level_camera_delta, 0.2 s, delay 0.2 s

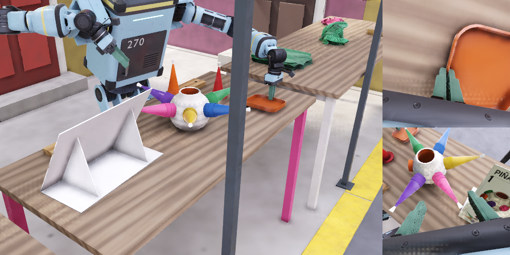R -251 481 1468, 65 76 -1, 13 -12 -98, 80. L 403 776 1823, -4 100 -6, -60 -8 -80, 3. Base. Camera 797, 0 46 89, 100 0 0

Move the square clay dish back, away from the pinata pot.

R500500500 L500502499507500497520 B500500500
